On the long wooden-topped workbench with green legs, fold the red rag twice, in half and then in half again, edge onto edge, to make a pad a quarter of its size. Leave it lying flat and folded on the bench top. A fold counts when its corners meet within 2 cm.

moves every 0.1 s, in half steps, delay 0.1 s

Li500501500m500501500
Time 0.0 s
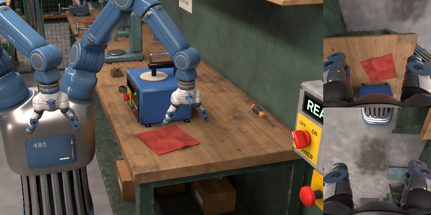C523 R414648556500600500596500527115t500428616i515570617m485570617e356560595 L520664604500600500404500473115t500572616i515429617m485429617e470562640

L500504510t500495500i500506500m500506500
L500510525500496500500t500488500i500512500m500512500
L500520543500494498500t500488500i500512500m500512500
L502528561500492498500t500489499i500511499m500511499
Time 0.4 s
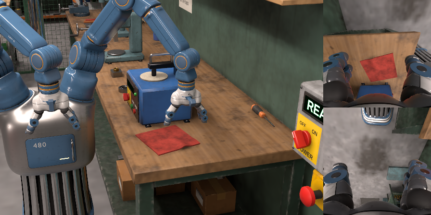C523 R414648556500600500596500527115t500428616i515570617m485570617e356561595 L520666609501600500404501470101t500563617i515439618m485439618e470562642

L503532571500492500500t500490499i500511499m500511499
L501534572500492500500t500489500i500511500m500511500
L501532572500490498500t500488500i500512500m500512500
L501532572501490498500t500488500i500512500m500512500
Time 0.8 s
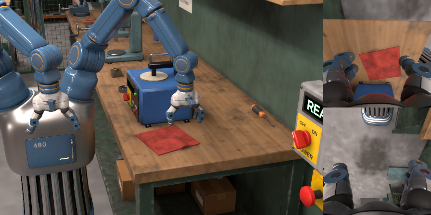C523 R414648556500600500596500527115t500428616i515570617m485570617e356561595 L520674625501600500407501464078t500551616i515451617m485451617e473562647

L501532572502492500500t500488500i500512500m500512500
L503534571500492500500t500488500i500512500m500512500
L503534571500492498500t500498500i500502500m500502500
L501534572501490498500t500492498i500507499m500507499
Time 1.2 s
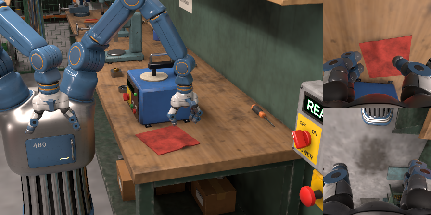C523 R414648556500600500596500527115t500428616i515570617m485570617e356561595 L520681640502600501409502458054t500539616i515463618m485463618e476563651

L501532572501490498500t500496500i500504500m500504500
L502532569500492500500t500494499i500504499m500504499
L502528561500494500500t500489497i500509498m500509498
L501522547501494498500t500498500i500502500m500502500
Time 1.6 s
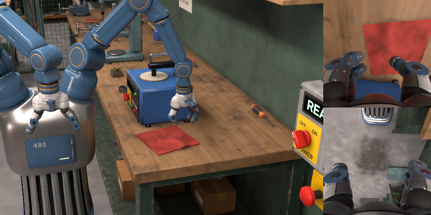C523 R414648556500600500596500527115t500428616i515570617m485570617e356561595 L521688655503600501412503452044t500534615i515467617m485467617e481567656

L501512529t500495499i500505499m500505499
L498504511500498500500t500504502i500497501m500497501
hold
Li500497501m500497501
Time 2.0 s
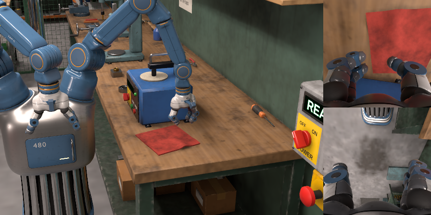C523 R414648556500600500596500527115t500428616i515570617m485570617e356561595 L521690659503600502413504451042t500533615i515468617m485468617e482567658

hold
L500502502
L500508502t500501500
L499516502
L499522504
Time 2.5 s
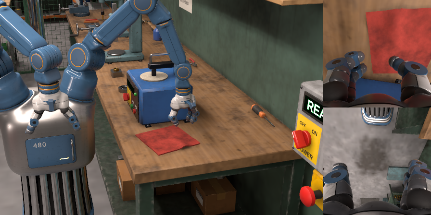C523 R414648556500600500596500527115t500428616i515570617m485570617e356561595 L521691659503600502413504451045t500535616i515467617m485467617e483569658

L499524504
L499524504
L499524502
L499524502
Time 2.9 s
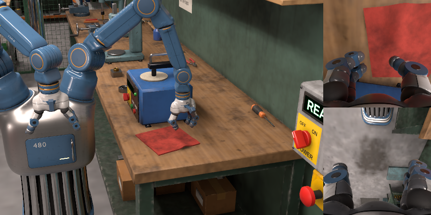C523 R414648556500600500596500527115t500428616i515570617m485570617e356561595 L520697660503600502413504450046t500535616i515467617m485467617e487572657

L499526502
L500526500
L500522500
L500514500
